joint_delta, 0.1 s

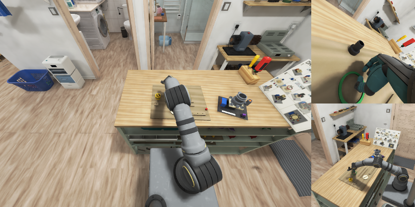R joints -23 54 -22 76 -25 38 82, 622 -7 14, 0 0 -100, 61 -79 0, 7, tips 15 25 90, 15 53 91, 5 37 62. Torso joints 591. Base. Head 0 53. Camera 14 159 675, 60 0 -80, 0 -100 0

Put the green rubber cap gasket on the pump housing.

R497513498497500492509499t500500500i500500500m500500501 E501500
